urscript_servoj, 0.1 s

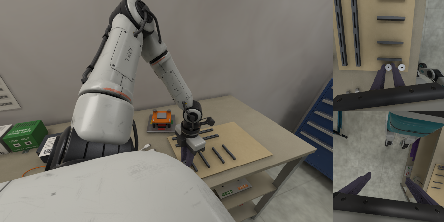R joints 125 30 -89 100 -56 102 -106, 371 -104 1205, 0 0 -100, 0 100 0, 128. L joints -29 129 -15 121 -75 33 36, 315 423 879, -1 0 -100, 14 -99 0, 23. Torso joints 404. Base. Head 70 33. Camera 101 84 1394, 29 79 -54, 94 -34 0
servoj([2.1891, 0.5274, -1.5519, 1.7533, -0.9758, 1.7814, -1.8441]) # right
rq_move(0) # right
servoj([-0.5071, 2.2561, -0.2684, 2.1130, -1.3044, 0.5774, 0.6317]) # left
rq_move(208) # left
set_torso([0.404])
set_base([0.000, 0.000, 0.0000])
set_head([1.2203, 0.5745])

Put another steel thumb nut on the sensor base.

servoj([2.1897, 0.5287, -1.5514, 1.7551, -0.9752, 1.7813, -1.8434]) # right
servoj([-0.4512, 2.2600, -0.2873, 2.1273, -1.2777, 0.6046, 0.6079]) # left
rq_move(255) # left
set_head([1.2191, 0.5745])
